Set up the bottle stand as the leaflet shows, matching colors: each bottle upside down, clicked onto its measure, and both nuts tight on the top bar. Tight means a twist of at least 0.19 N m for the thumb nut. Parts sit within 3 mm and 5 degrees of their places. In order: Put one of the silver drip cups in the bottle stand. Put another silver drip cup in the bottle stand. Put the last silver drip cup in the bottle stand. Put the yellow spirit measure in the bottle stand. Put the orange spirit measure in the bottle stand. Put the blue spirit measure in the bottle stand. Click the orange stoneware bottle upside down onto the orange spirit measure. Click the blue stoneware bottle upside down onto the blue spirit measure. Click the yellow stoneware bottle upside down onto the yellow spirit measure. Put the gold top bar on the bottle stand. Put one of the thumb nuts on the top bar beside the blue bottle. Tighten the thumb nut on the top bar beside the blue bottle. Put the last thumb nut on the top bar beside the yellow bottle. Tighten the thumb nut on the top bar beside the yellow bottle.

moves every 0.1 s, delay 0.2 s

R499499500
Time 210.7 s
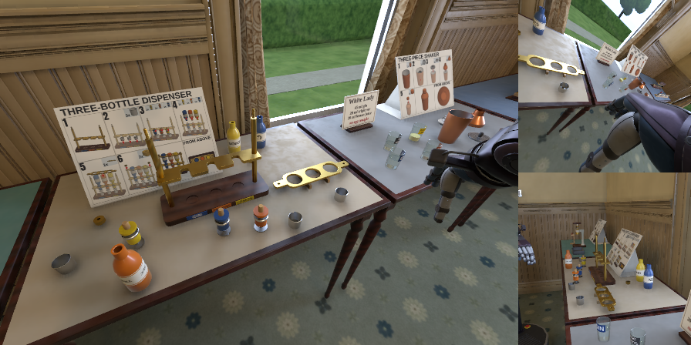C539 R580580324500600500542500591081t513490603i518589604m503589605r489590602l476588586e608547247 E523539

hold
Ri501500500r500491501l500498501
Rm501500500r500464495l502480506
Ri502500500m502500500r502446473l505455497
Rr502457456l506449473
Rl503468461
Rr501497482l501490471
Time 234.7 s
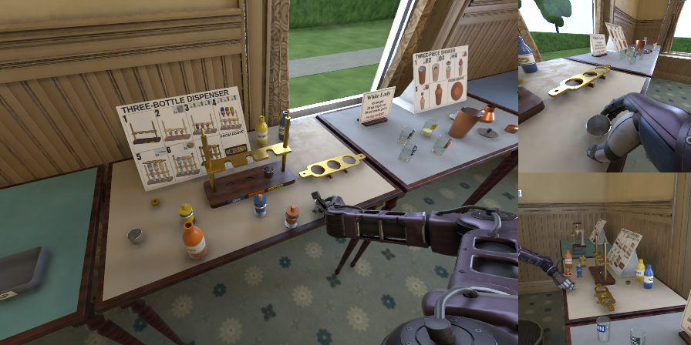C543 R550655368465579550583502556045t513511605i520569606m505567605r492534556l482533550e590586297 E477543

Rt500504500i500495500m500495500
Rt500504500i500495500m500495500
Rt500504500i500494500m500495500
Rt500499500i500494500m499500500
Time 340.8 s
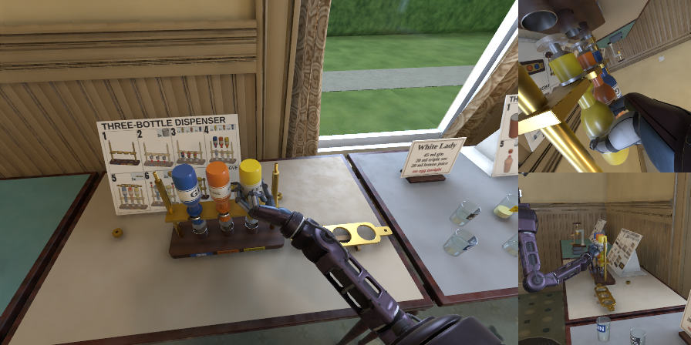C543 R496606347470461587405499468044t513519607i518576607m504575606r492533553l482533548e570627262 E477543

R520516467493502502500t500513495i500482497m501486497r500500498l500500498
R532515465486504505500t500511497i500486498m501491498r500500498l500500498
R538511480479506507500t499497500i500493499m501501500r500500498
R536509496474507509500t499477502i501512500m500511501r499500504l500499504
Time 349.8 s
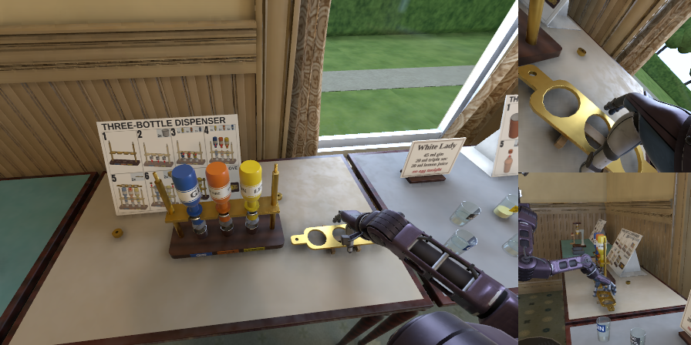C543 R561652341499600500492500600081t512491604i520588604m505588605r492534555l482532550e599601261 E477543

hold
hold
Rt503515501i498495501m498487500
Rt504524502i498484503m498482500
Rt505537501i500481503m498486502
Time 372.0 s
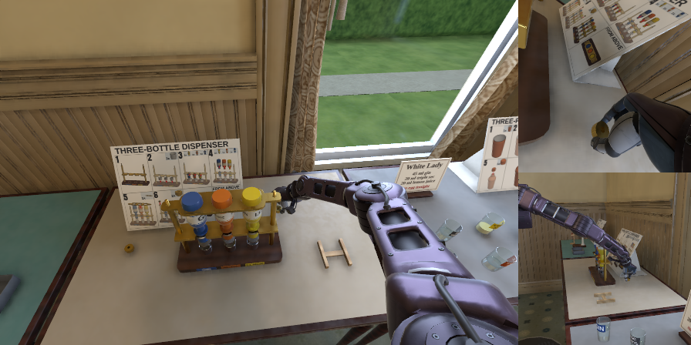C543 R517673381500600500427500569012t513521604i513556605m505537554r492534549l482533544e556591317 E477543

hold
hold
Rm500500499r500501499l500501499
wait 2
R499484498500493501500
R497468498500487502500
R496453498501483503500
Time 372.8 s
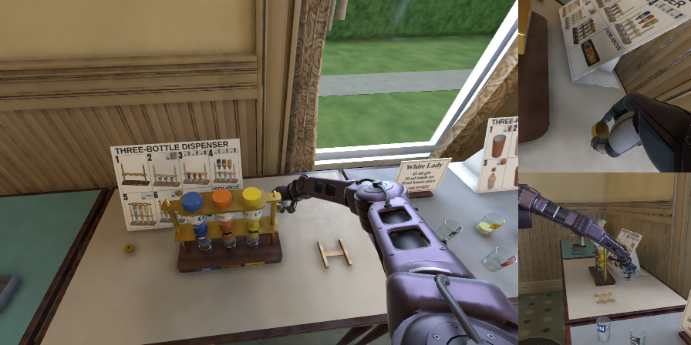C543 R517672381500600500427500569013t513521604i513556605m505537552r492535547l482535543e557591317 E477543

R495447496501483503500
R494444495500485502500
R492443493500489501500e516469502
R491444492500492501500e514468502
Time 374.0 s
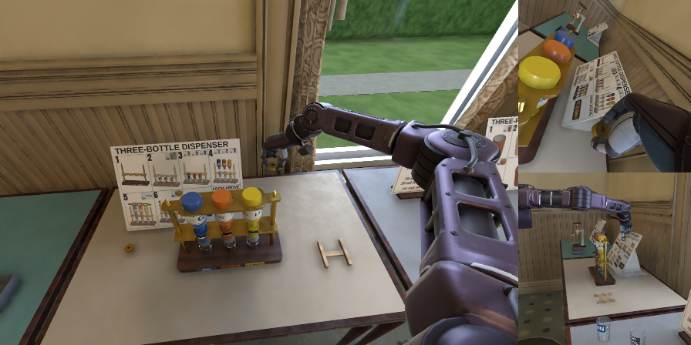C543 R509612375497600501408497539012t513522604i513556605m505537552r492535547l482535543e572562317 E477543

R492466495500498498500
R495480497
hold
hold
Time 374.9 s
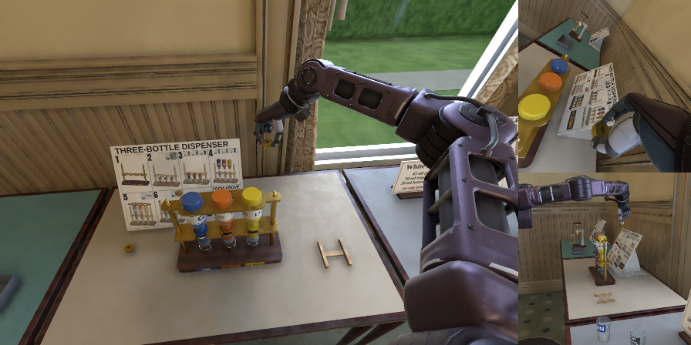C543 R505592373500600501407500536012t513522604i513556605m505537552r492535547l482535543e571553318 E477543

B501526490
B502535486
B502544483
B502552480
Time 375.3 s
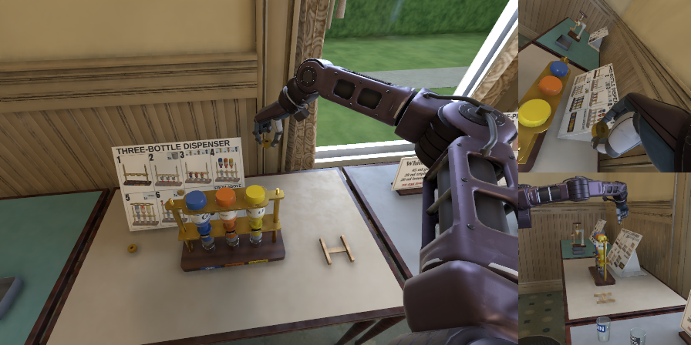C543 R504592373500600501407500536012t513522604i513556605m505537552r492535547l482535543e570552318 E477543

B503559477
B503564474
B503567473
B503568473
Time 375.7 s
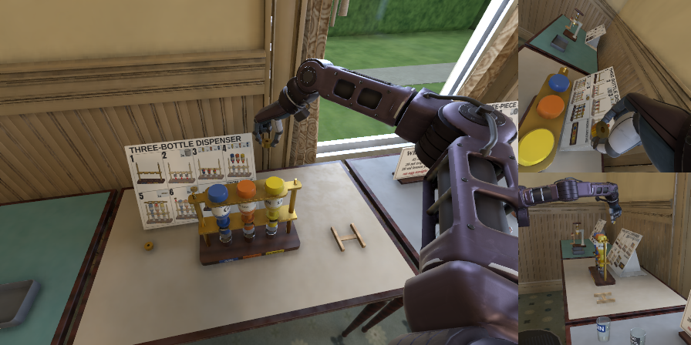C543 R504592373500600501407500536012t513522604i513556605m505537552r492535547l482535543e572553320 E477543

B504567474
B503566474
B503562476
B503558477
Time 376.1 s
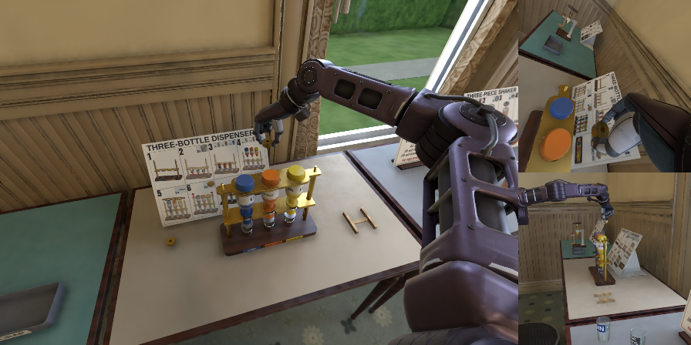C543 R505592373500600501407500536012t513522604i513556605m505537552r492535547l482535543e573553320 E477543

B502550480
B501542483
B501534487
B501524491
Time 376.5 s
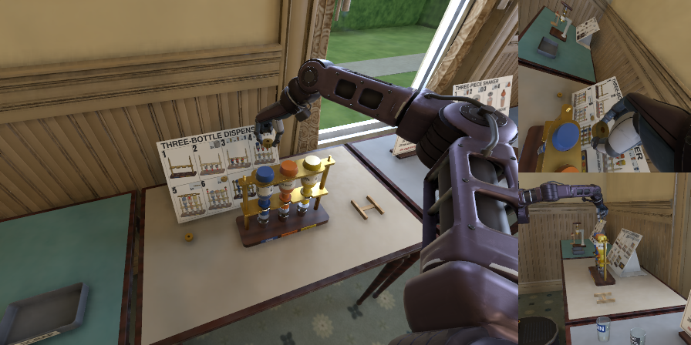C543 R505592374500600501407500536012t513522604i513556605m505537552r492535547l482535543e573553319 E477543

B501513495
hold
hold
hold
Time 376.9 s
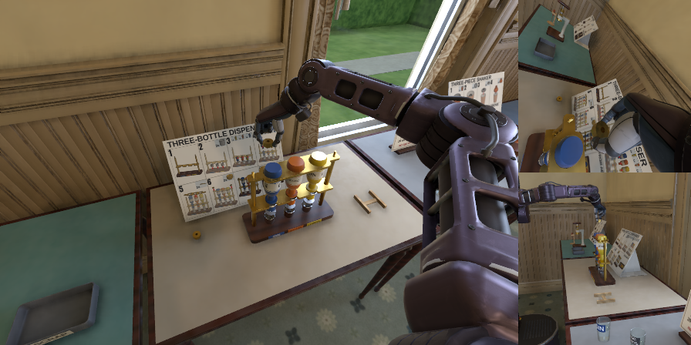C543 R505592374500600501407500536012t513522604i513556605m505537552r492535547l482535543e572553318 E477543

hold
hold
hold
hold
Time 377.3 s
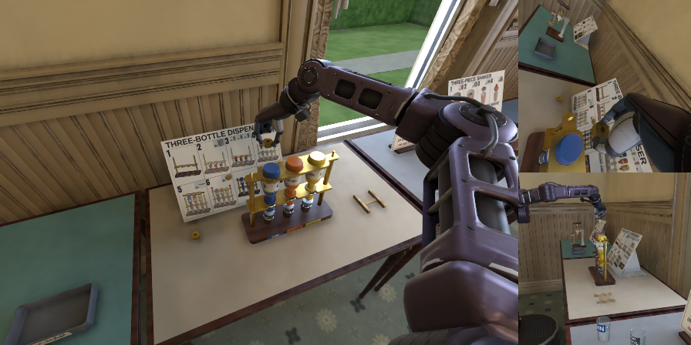C543 R505592373500600501407500536012t513522604i513556605m505537552r492535547l482535543e570553318 E477543

hold
R492509493500496500500
R482518487500491500500
R473526481500486500500
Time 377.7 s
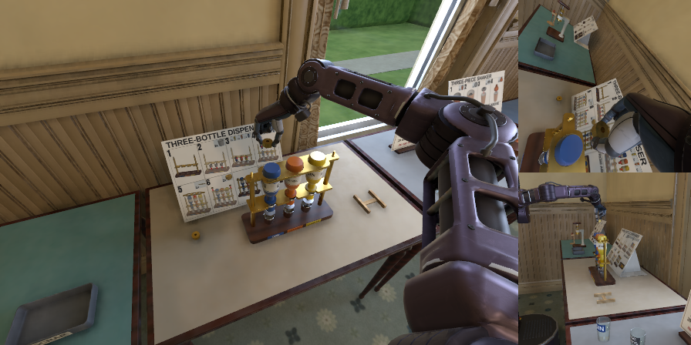C543 R505593373500600501406500535012t513522604i513556605m505537552r492535547l482535543e570553318 E477543

R471527480501485500500
R480527485501489500500
R491523492
R498514497500499500500
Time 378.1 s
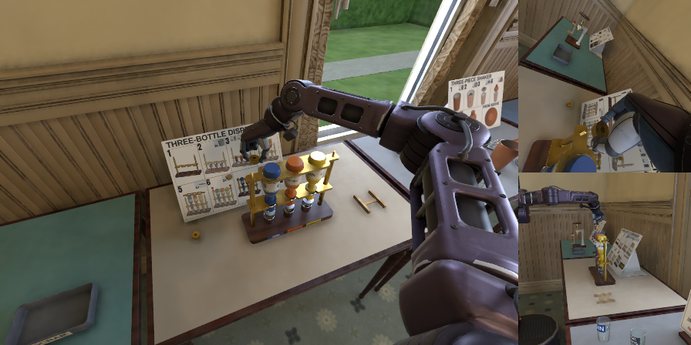C543 R495603367500600501402500518012t513522604i513556605m505537552r492535547l482535543e567557320 E477543

hold
hold
hold
hold
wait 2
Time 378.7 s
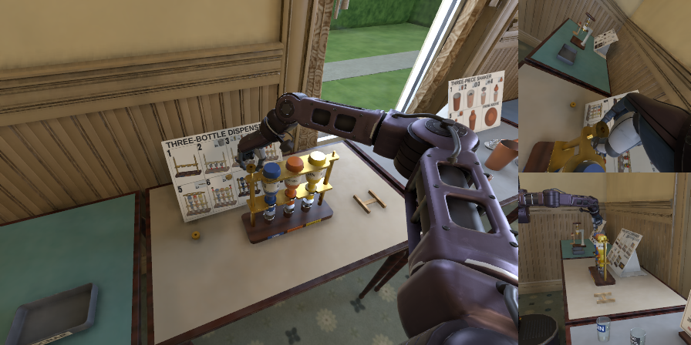C543 R494608366500600501401500516012t513522604i513556605m505537552r492535547l482535543e566560320 E477543

R500500499
R501502499501500500500
R501503498
R500504498
R499504498
R499504499
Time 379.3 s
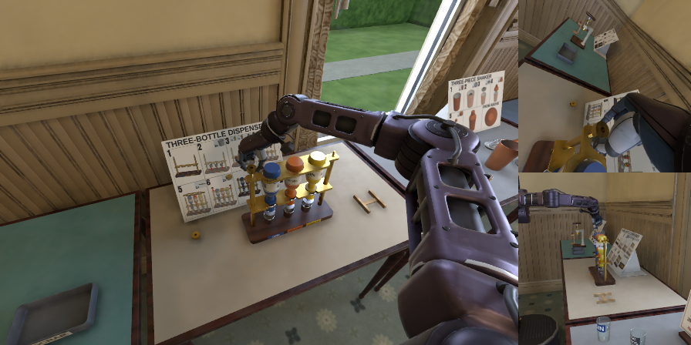C543 R494609366500600502401500516012t513522604i513556605m505537552r492535547l482535543e566560320 E477543

R499502499
hold
hold
hold
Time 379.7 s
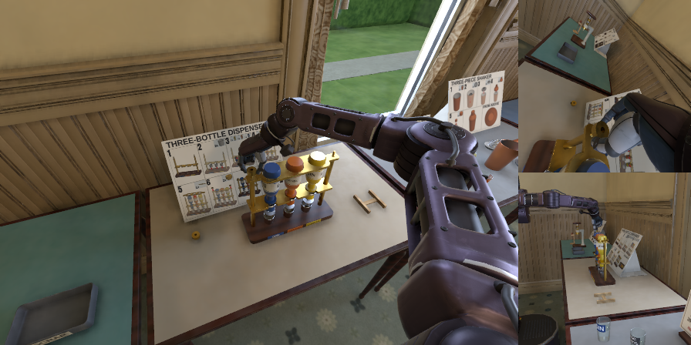C543 R494611366500600502401500516012t513522604i513556605m505537552r492535547l482535543e566561320 E477543

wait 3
R500501499
R500504499
R499505498500503500500t502510498i501490497r499501499
R499505498500507500500e503497499
R499504499500512500500e505493498
R499501499500516500500e507493497
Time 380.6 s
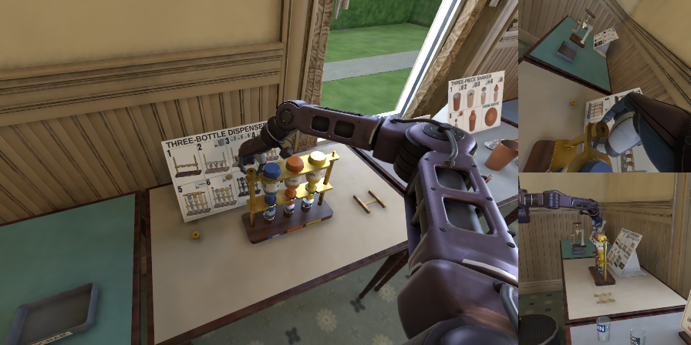C543 R494613366500600502402500518012t514522604i513556605m505537552r492536547l482535543e566562320 E477543

R499500499500518500500
R499500499500519500500
R499500499500520500500
R499500499500521500500
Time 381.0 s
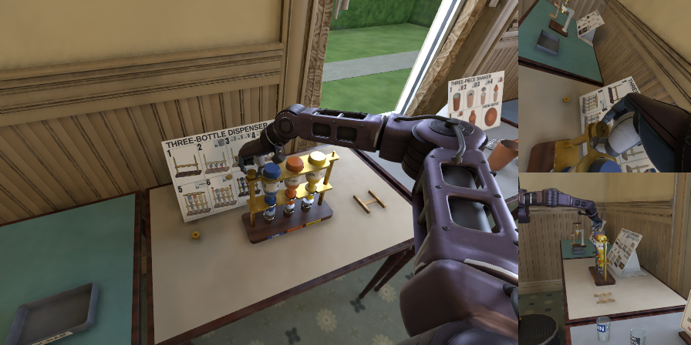C543 R494613366500600502408500539013t514521604i513555605m505537552r491536547l482535542e568559320 E477543

R499500499500521500500
R499500500500520500500
R499500500500513500500
hold
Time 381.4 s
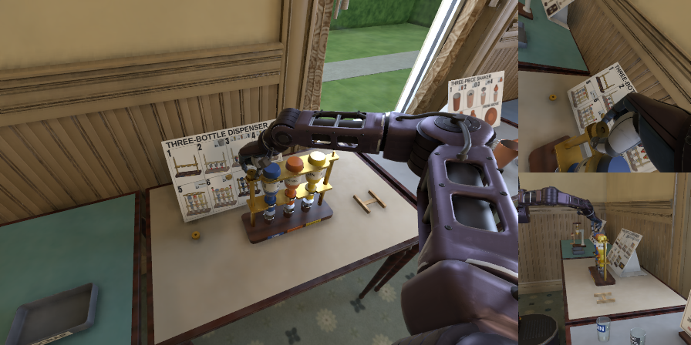C543 R494613366501600502423500564013t514521604i513555605m505537552r491536547l482535542e569557319 E477543

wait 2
Rt500505499i500495499
Rt499500500i500499500
Rt500498500i500502500
Rt500496500i500504500
Rt500492500i500510500m500499502r500500501l500500501
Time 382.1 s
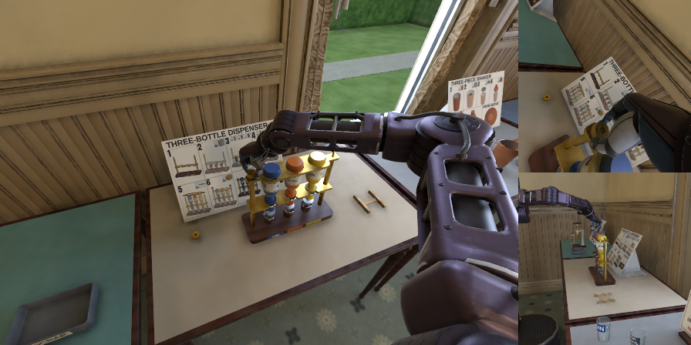C543 R494613366501600501428500570014t513520605i513556605m505537552r491536547l482535542e568557319 E477543

Rm500500505r501497503l500498504
Rm500500506r500498505l500499503
Rm500500505r500499503l501498503
Rt499500500m500500505r500500502l501500504
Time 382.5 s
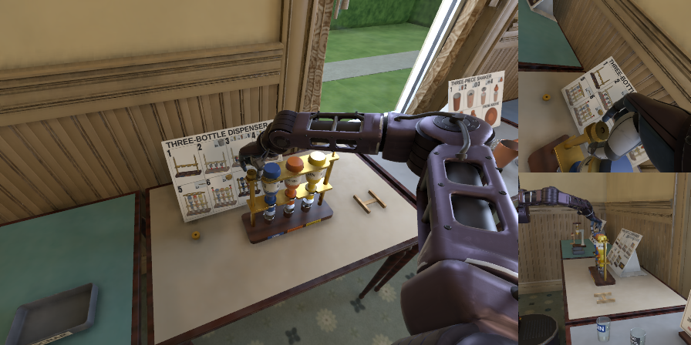C543 R494613366501600501428500570026t513512605i513565605m505537556r492534549l481534545e568557319 E477543

Rr500501503
R498500500
R495501503499500501500m500500501r500500503
R492501505l500500501
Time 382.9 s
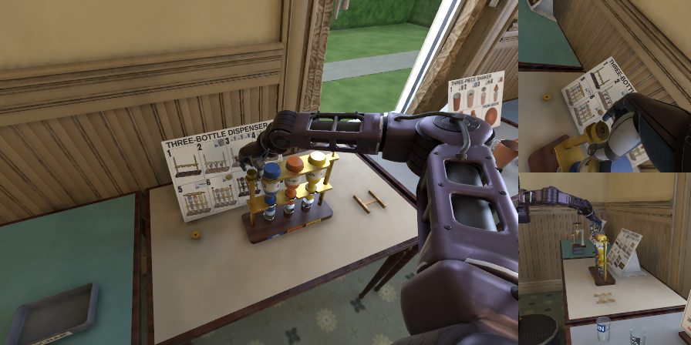C543 R494613366501600501428500570027t513512605i513566605m505537561r492534553l482533549e568557319 E477543

R491500506
R491500503500500500500
R493500501
R494500500t501507499
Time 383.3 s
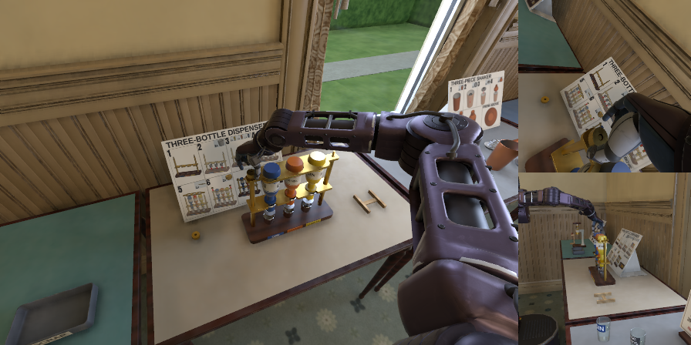C543 R491614368500600500428500570032t512507605i513566605m505537562r492534555l482533550e566557321 E477543

R495499499t503510499
R494499499t503512499
R494499500t504514500e497496501
R493499501t504515500
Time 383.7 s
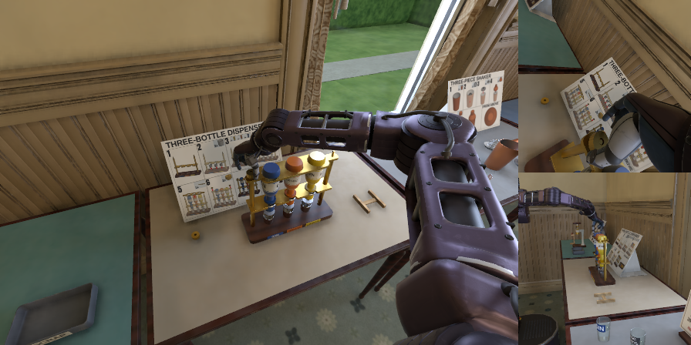C543 R490614368500600500428500570035t511504604i513566605m505537562r492534555l482533550e564558321 E477543

R493499502500500500500t503517499
R494500503t501518499
R495500504t498518499
R497499504t495516498
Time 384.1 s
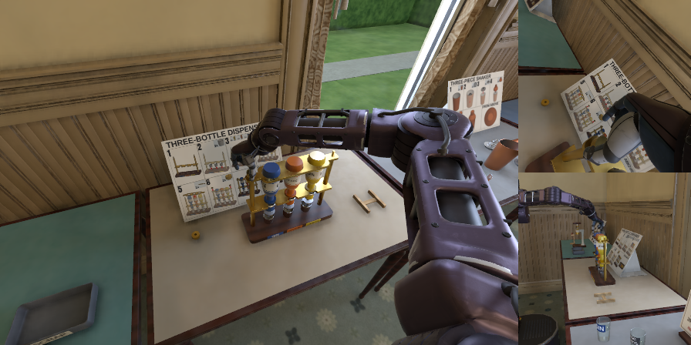C543 R488614368500600500428500570032t517507604i513566605m505537562r492534555l482533550e563556322 E477543

R498500505t493511499
R499500504t492505499
R499500504t491501500
R500500504t492496500
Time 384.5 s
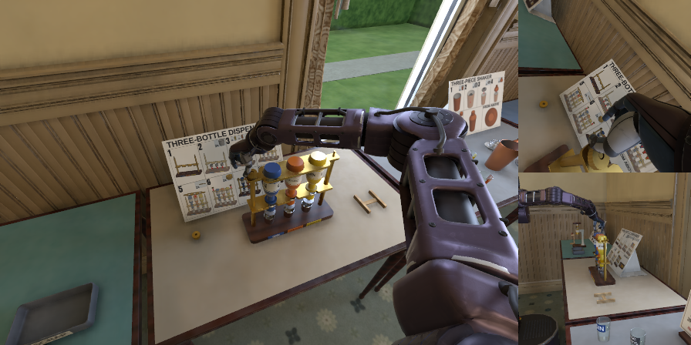C543 R487614369500600500428500570016t518523603i513566605m505537562r492534555l482533550e562557322 E477543

R501500504t493493500
R502500504t494491501
R503500503t494489501
R505500503t495488501
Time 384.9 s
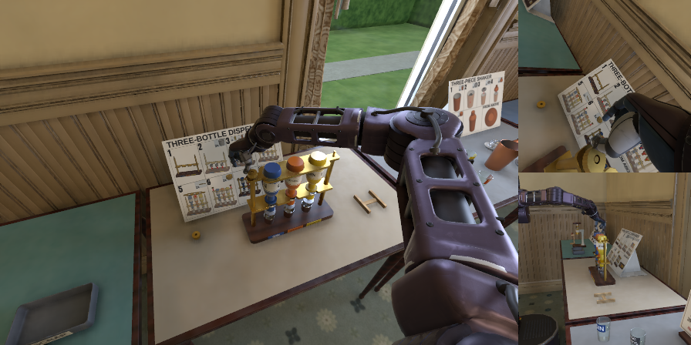C543 R487614371500600500428500570016t513523603i513566605m505537562r492534555l482533550e561557323 E477543

R506500502t496487501
R506500500t497486500
R506500499t498484500
R506500498t500484500
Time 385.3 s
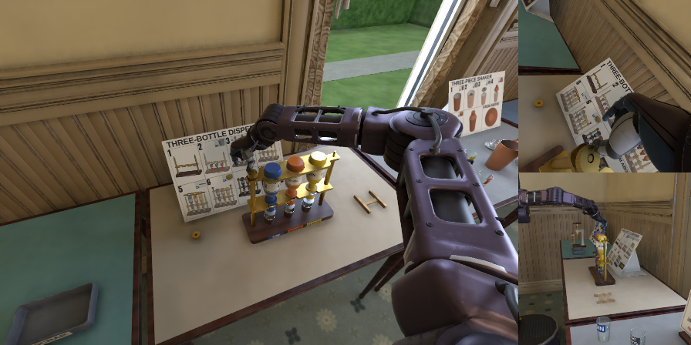C543 R488614373500600500428500570019t509520604i513566605m505537562r492534555l482533550e561557322 E477543

R506500496t502484500
R504500495t505486500
R503500495t507490500
R502499496t508496501
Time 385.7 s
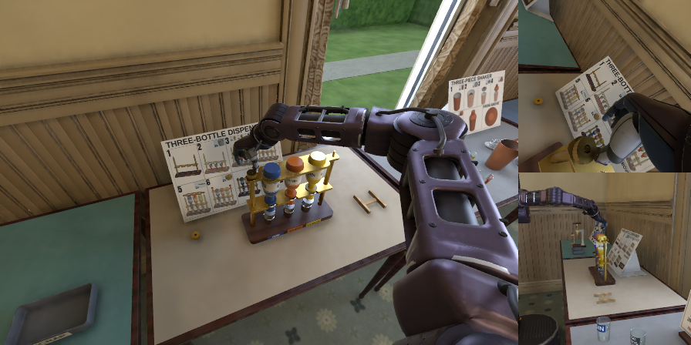C543 R490614373500600500428500569030t505509603i513566605m505537562r492534555l482533550e561557322 E477543

R501499496t508501501
R501499496t508504501
R501500495t508506501
R500499494t507507501
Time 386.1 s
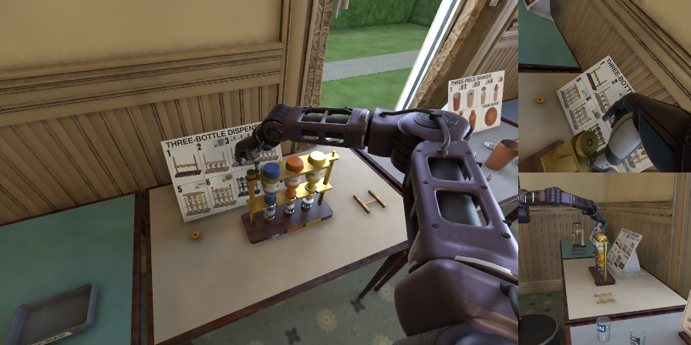C543 R491614372500600500428500569037t510502604i513566605m505537562r492534555l482533550e563557321 E477543

R499499494t506509501
R498499495t506509500
R497499495t506510500
R497499495t507510500
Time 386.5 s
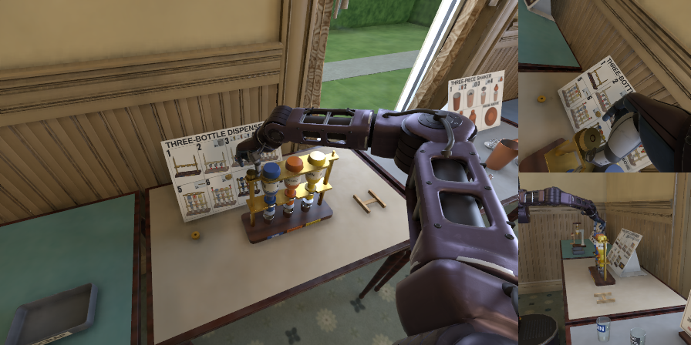C543 R492614371500600500428500569033t512505605i513566605m505537562r492534555l482533550e564557321 E477543

R496499495t507510500
R496499495t508511500
R495499495
R494499495t508512499
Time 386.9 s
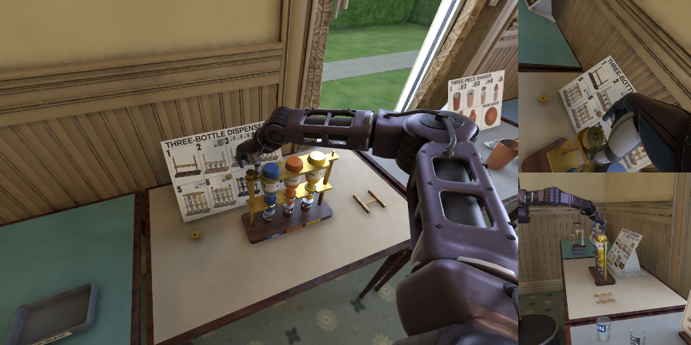C543 R492614370500600500428500569031t511507605i513566605m505537562r492534555l482533550e564557321 E477543

R494498496t508513499
R493498497t508514499
R493498498t507515498
R493499499t505516498
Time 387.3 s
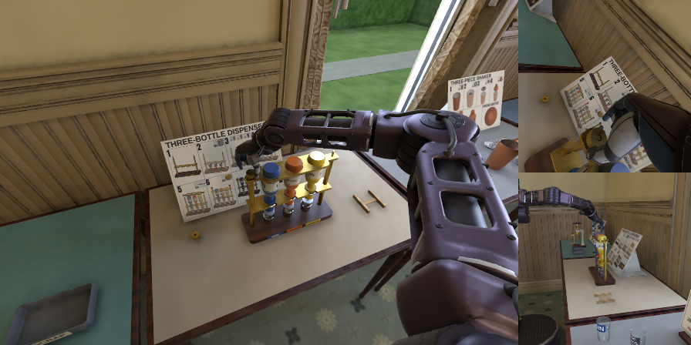C543 R491614369501600500428501569032t513507605i513566605m505537562r492534555l482533550e564557321 E477543

R494499500t502517498
R495499501t498516498
R496500502
R496500503t495509499
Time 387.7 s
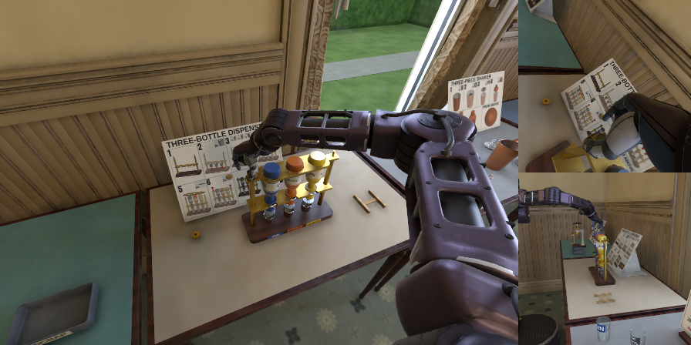C543 R490614368500600500428500570025t522514604i513566605m505537562r492534555l482533550e564557322 E477543

R497500502t493504500
R497499502t491501500
R498500502t489498500
R498500503t489497500
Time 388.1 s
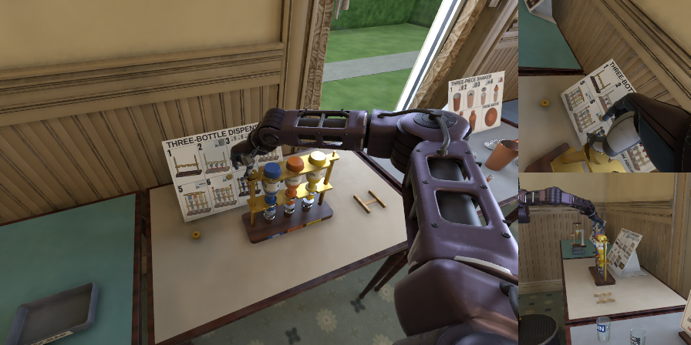C543 R488614368500600500428500570017t520522604i513566605m505537562r492534555l482533550e563557322 E477543

R499500504t488496500
R500500505t488495500
R502500505t488494500
R503500505t487493500
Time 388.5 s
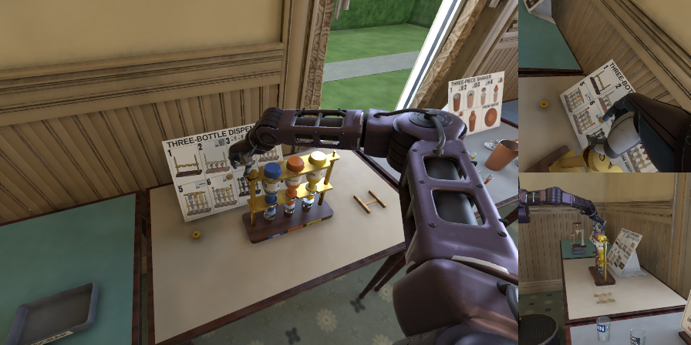C543 R487614369500600500428500570019t517519604i513566605m505537562r492534555l482533550e562557323 E477543

R504500505t487491499
R505500505t487490499
R506501505t487489499
R507501503t488486499
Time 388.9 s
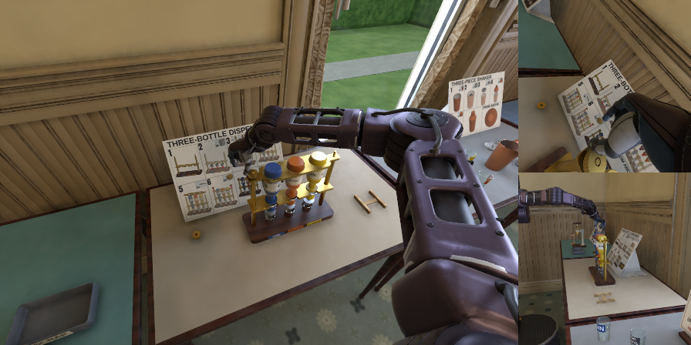C543 R487613371500600500428500570019t514519604i513566605m505537562r492534555l482533550e561557323 E477543

R507501501t491484499
R507501500t496483500
R506501499t501484500
R504500498t506488501
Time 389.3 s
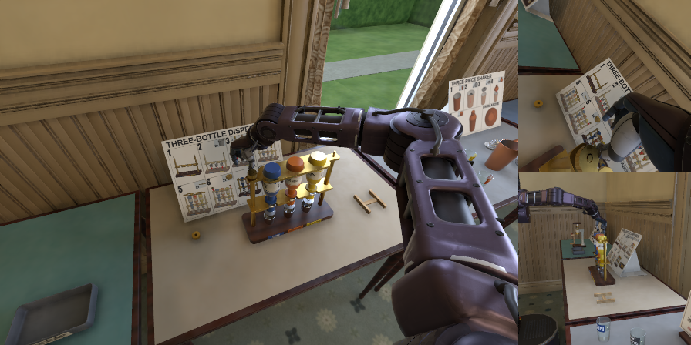C543 R488613372500600500428500570023t501516603i513566605m505537562r492534555l482533550e561557322 E477543

R503500498t508494501
R502500498t509498501
R503500497t510502501
R502499496t509505501
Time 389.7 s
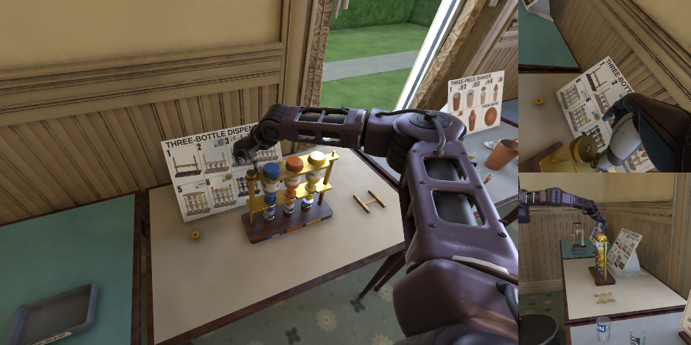C543 R490614373500600500428500569037t505502603i513566605m505537562r492534555l482533550e561558322 E477543

R502498495t509506501
R501498495t509507501
R500499495t509507501
R499499495t509507501
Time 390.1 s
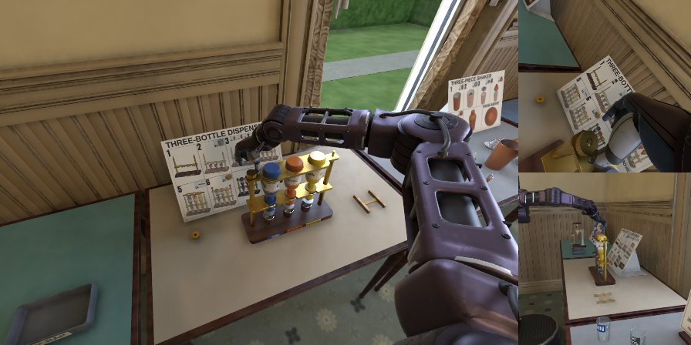C543 R491614372500600500428500569033t509506604i513566605m505537562r492534555l482533550e563558321 E477543

R498499494t510507500
R498499494
R497499494t511506500
R496499494t511506500
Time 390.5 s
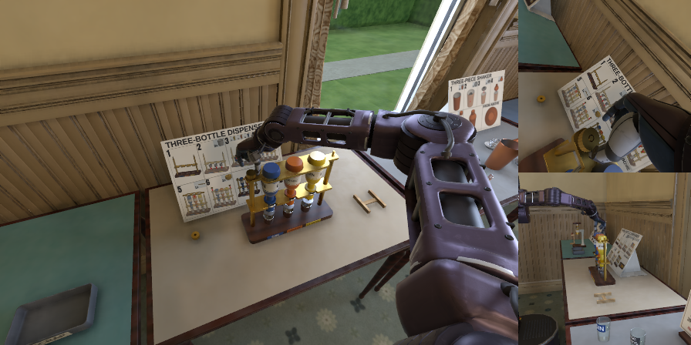C543 R492614371500600500428500569029t510510605i513566605m505537562r492534555l482533550e564558321 E477543

hold
Rt512507500
hold
Rt513508499
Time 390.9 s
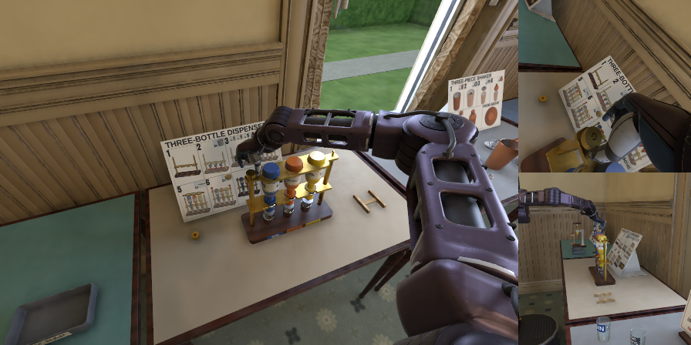C543 R492614370500600500428500569029t510510605i513566605m505537562r492534555l482533550e564558321 E477543

Rt513510499
hold
Rt511513499
R495499498
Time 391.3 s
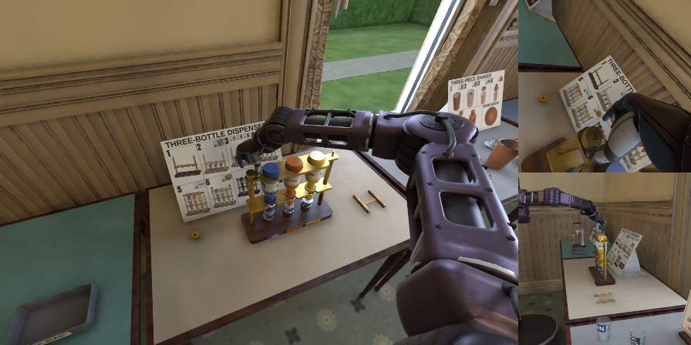C543 R492614370501600500428501569032t513507605i513566605m505537562r492534555l482533550e564558321 E477543

R495499497t508515498e500497500
R495499497t506516498e500497500
R494498498t504517498e501497499
R494498498t502517498
